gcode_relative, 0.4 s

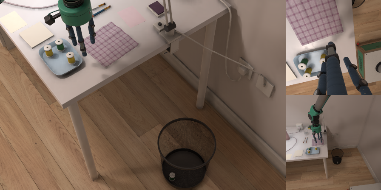R 646 597 858, 1 0 -100, 51 -86 1, 56. Camera 260 -330 1935, 32 48 -82, 80 -59 -3

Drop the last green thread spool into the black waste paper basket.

G91 G1 X-28.1 Y85.0 Z-9.5 A-0.2 B-0.1 C0.6 S55.9
